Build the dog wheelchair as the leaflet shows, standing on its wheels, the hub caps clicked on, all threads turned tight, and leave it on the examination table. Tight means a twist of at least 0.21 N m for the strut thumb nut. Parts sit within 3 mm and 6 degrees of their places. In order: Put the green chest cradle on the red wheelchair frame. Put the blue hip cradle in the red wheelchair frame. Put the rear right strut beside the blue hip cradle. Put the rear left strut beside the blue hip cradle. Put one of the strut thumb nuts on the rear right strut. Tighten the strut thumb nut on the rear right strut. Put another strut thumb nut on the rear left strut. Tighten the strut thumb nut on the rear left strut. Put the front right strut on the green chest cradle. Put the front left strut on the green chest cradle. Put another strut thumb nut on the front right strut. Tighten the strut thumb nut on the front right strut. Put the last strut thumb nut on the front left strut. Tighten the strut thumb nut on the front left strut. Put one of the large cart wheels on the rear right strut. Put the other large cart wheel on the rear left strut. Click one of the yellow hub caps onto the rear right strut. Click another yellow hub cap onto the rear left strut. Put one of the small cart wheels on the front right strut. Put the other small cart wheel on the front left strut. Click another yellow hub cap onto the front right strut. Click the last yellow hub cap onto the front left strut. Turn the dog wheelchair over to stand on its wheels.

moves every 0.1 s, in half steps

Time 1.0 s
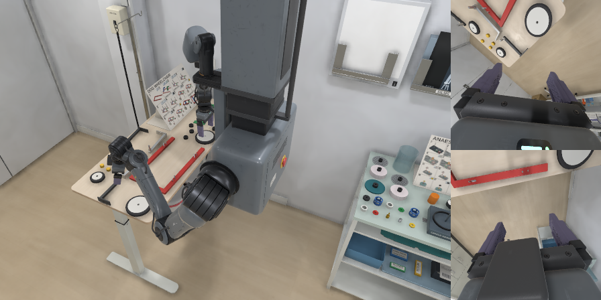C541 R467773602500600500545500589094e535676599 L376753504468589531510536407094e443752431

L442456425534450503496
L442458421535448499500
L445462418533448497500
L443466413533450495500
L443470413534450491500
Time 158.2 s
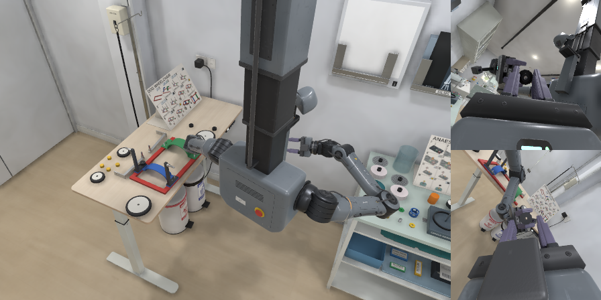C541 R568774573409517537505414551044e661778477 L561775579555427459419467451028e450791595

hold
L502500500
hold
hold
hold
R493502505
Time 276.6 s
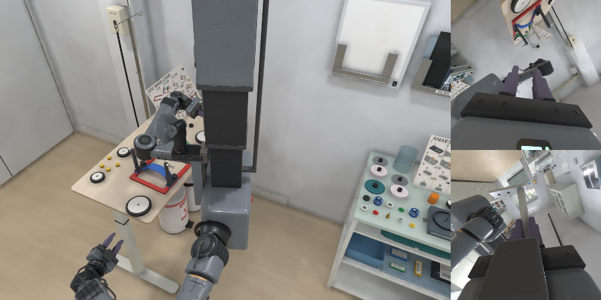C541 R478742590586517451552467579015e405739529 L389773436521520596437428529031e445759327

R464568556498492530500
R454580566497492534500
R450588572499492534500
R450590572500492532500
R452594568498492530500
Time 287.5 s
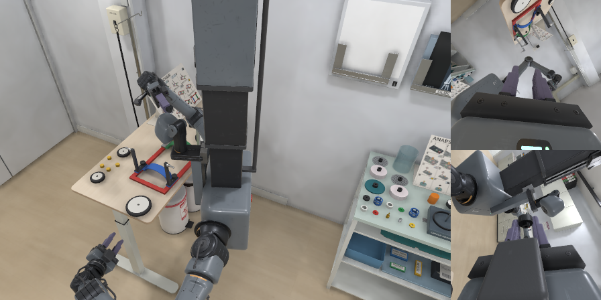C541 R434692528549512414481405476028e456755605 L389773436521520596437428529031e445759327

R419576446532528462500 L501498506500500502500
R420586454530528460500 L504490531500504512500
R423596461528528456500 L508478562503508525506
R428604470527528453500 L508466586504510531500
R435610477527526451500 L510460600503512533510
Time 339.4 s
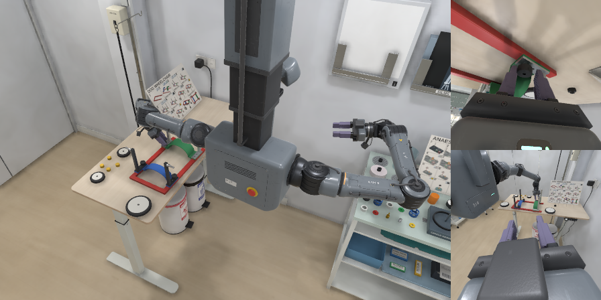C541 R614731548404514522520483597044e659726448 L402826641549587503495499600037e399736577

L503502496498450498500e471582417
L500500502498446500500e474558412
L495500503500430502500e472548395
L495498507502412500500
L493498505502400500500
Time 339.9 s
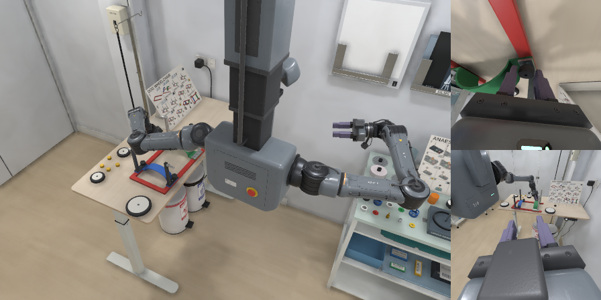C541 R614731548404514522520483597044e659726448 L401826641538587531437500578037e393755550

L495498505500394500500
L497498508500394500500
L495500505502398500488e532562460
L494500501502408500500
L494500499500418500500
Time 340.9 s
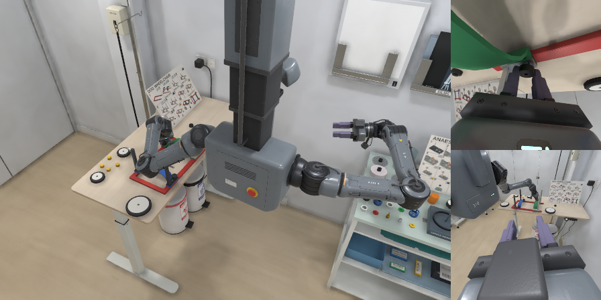C541 R614731548404514522520483597044e659726448 L399826642481587546408500461029e401775537

L504500501500562500504
L504502501500570500500
L504502501500578500500
L504502499500586500500
L504502499500592500500
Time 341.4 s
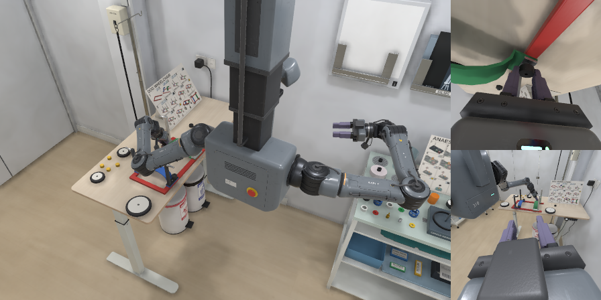C541 R614731548404514522520483597044e659726448 L401826642515586548405500530029e397769536

L505502497500594502500
L505502497500594502500
L505502495500590502500
L503502494500584502500
L503502496500576502500e516406617
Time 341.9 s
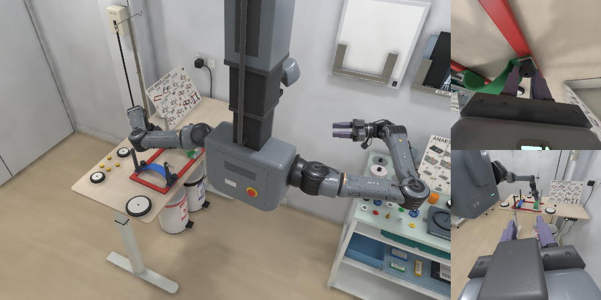C541 R614731548404514522520483597044e659726448 L402826641547586520461500592029e394749560

L501502496500566502510
L500502498500560502508
L498502498499552504500
L498500498499534504500
hold
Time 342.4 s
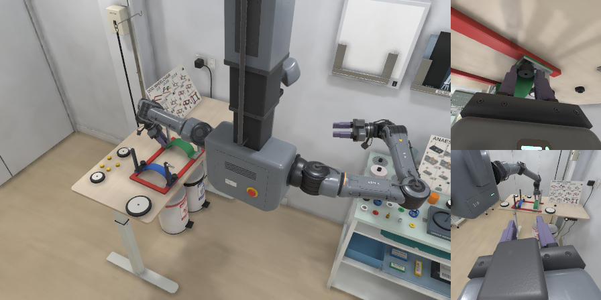C541 R615731548404514522520483597044e659726448 L402825640550586494511500599037e403729584

hold
L498502500500500500500
hold
hold
L500500500
hold
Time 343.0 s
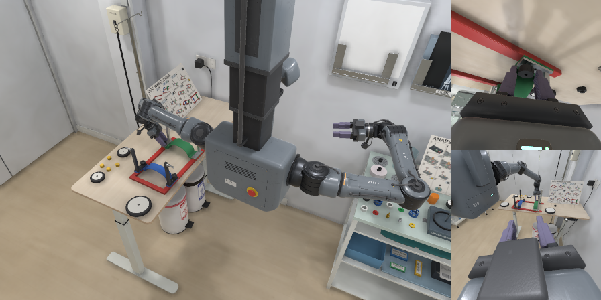C541 R614731548404514522520483597044e659726448 L402826640550587494512500599037e404728584

hold
L500500502502476500500
L501500504500454500500
L504502499498448498500
L502502500498448500500
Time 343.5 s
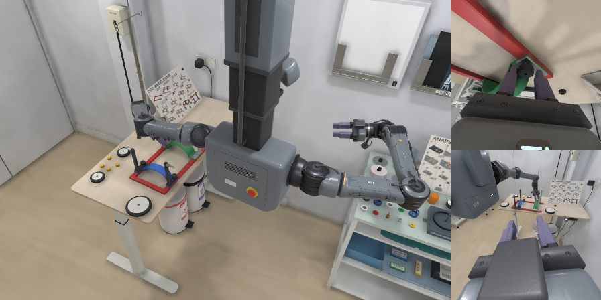C541 R614731548404514522520483597044e659726448 L402826641549586511479500598037e397741572

L498502500498446500500e476562412
L495500503500432500500e478552396
L493498507502412502500
L495498505502398500500e506578386
L495500503500392500500
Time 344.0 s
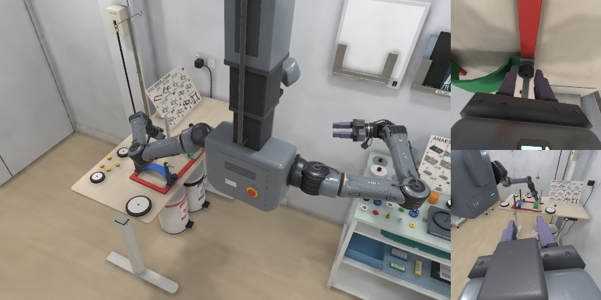C541 R614731548404515522520483597044e659726448 L401826641527587542416500554037e394760543

L493498505500394500500
L495498505502400500487
L496500501502410500500
L496502499500418500500
L496500499500428500500
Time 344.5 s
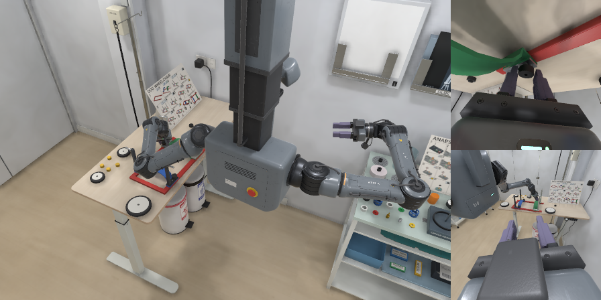C541 R614731548404514522520483597044e659726448 L400826642485587547405500469029e400773535

L496498499500442500500
L498498502500484500500
L500498502500528500500
L502500502500552500494
L502500502500562500500
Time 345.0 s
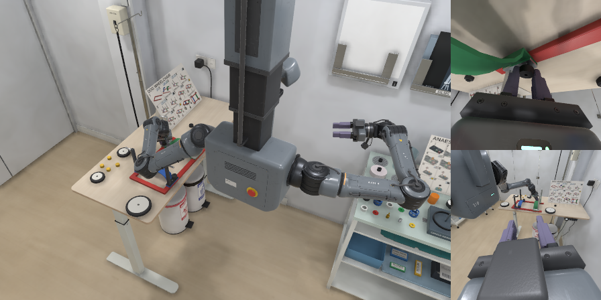C541 R614731548404514522520483597044e659726448 L400826642489587549402500479028e400774535

L502500502500572500500
L504500503500580500500
L504500501500586500500
L504500501500592500500
L504500499500594502500e472428569
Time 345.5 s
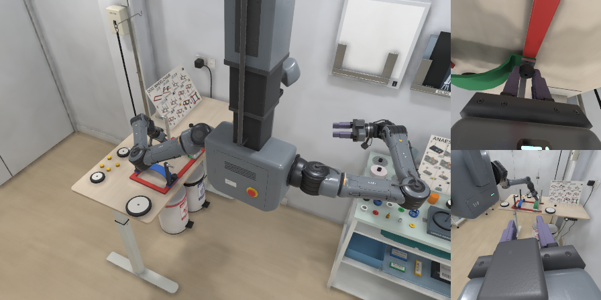C541 R614731548404514522520483597044e659726448 L401826642528586542417501555028e395764539

L505500497500594502500
L505500497500590502500
L505500497500584500500
L505500497500576500500
L503500496502566502510
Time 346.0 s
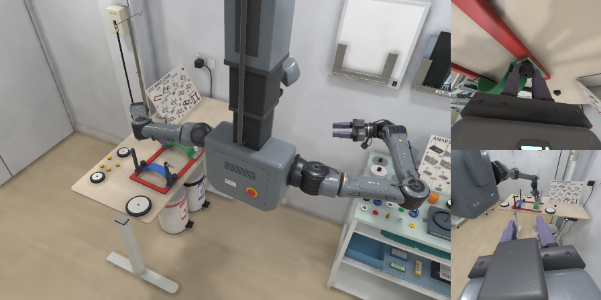C541 R614731548404514522520483597044e659726448 L402826641550586509481500598028e395742568

L500500498502558502509
L498500498500550502500
L498498498500532502500
L498498500500512502500
hold
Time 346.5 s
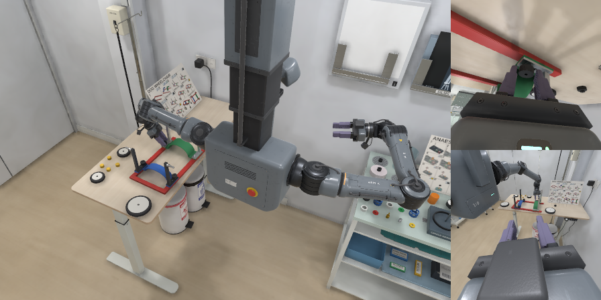C541 R614731548404514522520483597044e659726448 L402826640550586494512500599037e404728584

hold
hold
hold
hold
L500500502500476500500
L501502504500452500500
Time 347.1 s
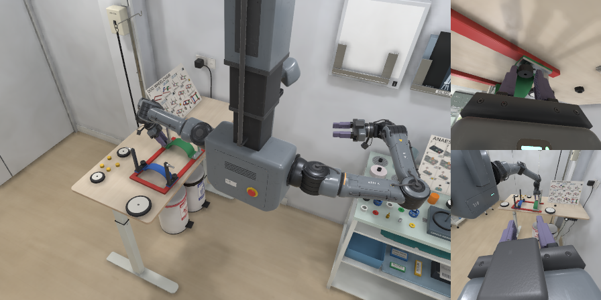C541 R614731548404515522520483597044e659726448 L402825641550587498505499600037e402731581

L502504498498446500500
L502502498498448500500
L500502502500444500500e474564410
L495500505500428500500
L493498505500410500500e494576382
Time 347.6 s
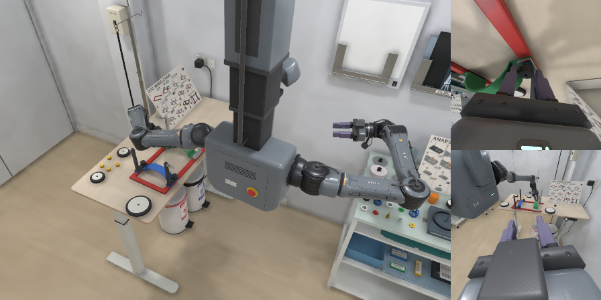C541 R614731548404514522520483597044e659726448 L402826641543587525449500586037e393753556

L495498505502398500500
L495498503502392500500
L495498505500396500500
L494500503500402500488
L494500503502410500500
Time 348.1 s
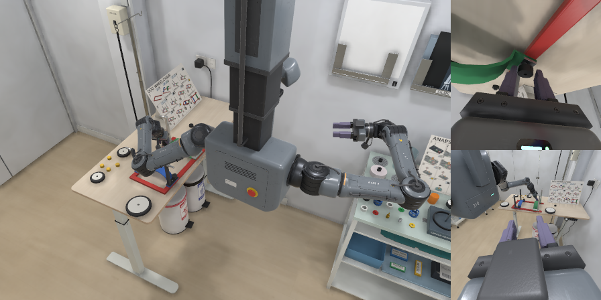C541 R614731548404514522520483597044e659726448 L400826642503587550400500506037e399771534

L496500499500420500500
L496500499500430500500
L494500501500444500500
L498500502500488500493
L500500502500532500500
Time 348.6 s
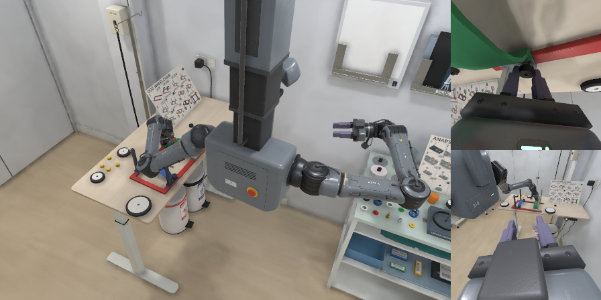C541 R614731548404515522520483597044e659726448 L399826642478587545410500456029e402776538

L500500502500554500500
L502500502500562500500
L502500502500572500500
L504500501500580500500
L504500501500588500500e472450526
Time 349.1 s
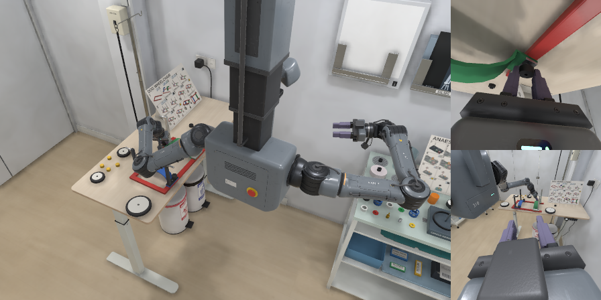C541 R614731548404514522520483597044e659726448 L400826642508587549401500516029e398771535

L504500499500594500500
L504500499500594500500
L505502497500594500500
L505502497500590500500
L505502495500582502500
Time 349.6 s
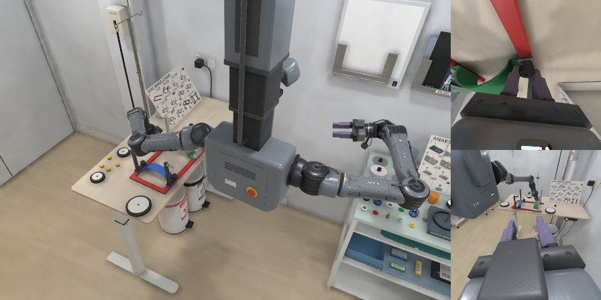C541 R614731548404514522520483597044e659726448 L402826641544586525450501587029e393752556

L503502496500572502500
L503502496500564502510
L500502498502558502509
L498500498502552500500
L498500498500532502500
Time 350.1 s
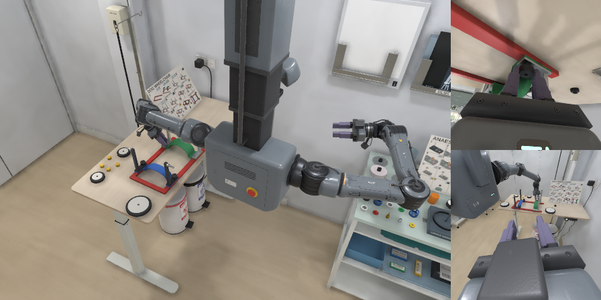C541 R614731548404514522520483597044e659726448 L402826640551586497507499600034e402730582

L498500498
hold
L500500500500500500500
hold
hold
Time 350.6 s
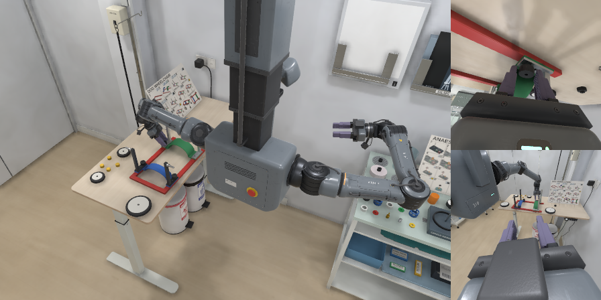C541 R614731548404514522520483597044e659726448 L402826640550587494512500599038e404728584

hold
hold
hold
L498500502500476500500
L499500504500454500500
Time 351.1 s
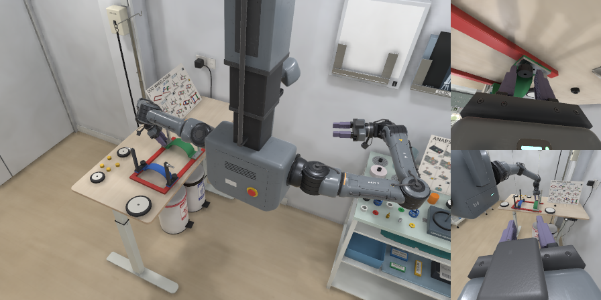C541 R614731548404514522520483597044e659726448 L402826641550587501499500600038e402731581

L504504501500448498500e463594418
L504502499498450500500
L496500499498446502500e476562410
L495498507500430500500e481558392
L493498505502410500500e489568379
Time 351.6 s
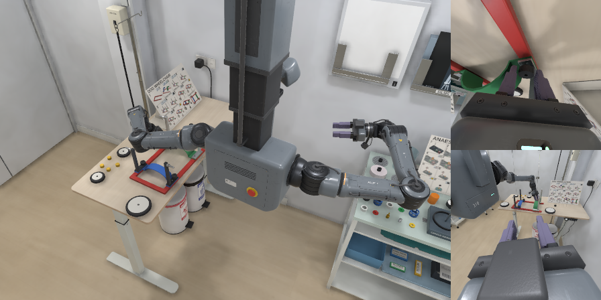C541 R614731548404514522520483597044e659726448 L401826641541587528443500582038e393752556

L495498505502398500500
L495500505502394500500
L495500505502394500500
L495498503500398500487
L496500501500410498500
